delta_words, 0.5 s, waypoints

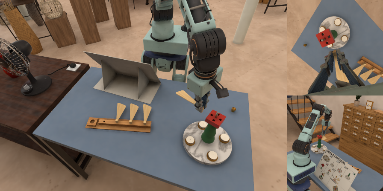R 176 510 407, 13 99 9, -78 16 -60, 12. Base. Camera 771, -6 73 68, 100 9 0

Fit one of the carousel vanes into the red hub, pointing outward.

R right 39 up 8 near 10 ccw 4 tipright 1 close 11
